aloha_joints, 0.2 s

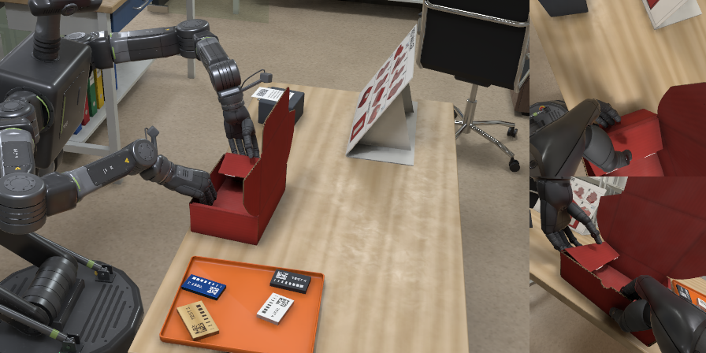R joints 103 69 -97 130 46 -49 79, 500 -183 35, 15 32 -93, 98 7 18, 0, tips 19 45 122, 23 58 127, 4 54 125, -12 50 120, -28 50 109. L joints 109 18 -90 85 83 -75 168, 606 -39 85, 32 -73 -60, -10 -66 75, 54, tips 15 -13 124, 21 -82 126, 4 -83 125, -12 -85 121, -29 -86 109. Torso joints 155. Base. Camera 786 -1612 1017, -8 84 -53, 99 12 4
[1.899, 0.314, -1.570, 1.492, 1.455, -1.317, 2.932, 0.57, 0.015, -0.013, 0.124, 0.021, -0.082, 0.126, 0.004, -0.083, 0.125, -0.012, -0.085, 0.121, -0.029, -0.086, 0.109, 1.791, 1.197, -1.690, 2.270, 0.809, -0.862, 1.377, 0.00, 0.019, 0.045, 0.122, 0.023, 0.058, 0.127, 0.004, 0.054, 0.125, -0.012, 0.050, 0.120, -0.028, 0.050, 0.109, 0.155, 0.000, 0.000, 0.000]

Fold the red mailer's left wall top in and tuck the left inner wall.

[1.900, 0.302, -1.572, 1.481, 1.461, -1.322, 2.926, 0.51, 0.015, -0.020, 0.124, 0.021, -0.077, 0.126, 0.003, -0.083, 0.125, -0.013, -0.085, 0.122, -0.028, -0.081, 0.109, 1.785, 1.189, -1.694, 2.267, 0.806, -0.860, 1.381, 0.00, 0.018, 0.079, 0.102, 0.019, 0.035, 0.116, 0.005, 0.047, 0.122, -0.012, 0.045, 0.118, -0.028, 0.051, 0.109, 0.155, 0.000, 0.000, 0.000]
